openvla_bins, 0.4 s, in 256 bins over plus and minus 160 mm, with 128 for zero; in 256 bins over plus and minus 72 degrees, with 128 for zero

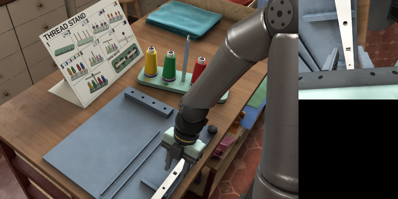R 77 208 833, -16 85 50, 81 41 -42, 42. Base. Camera 762, 1 -73 -68

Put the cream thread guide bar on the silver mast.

128 134 134 128 128 128 96 128 128 128
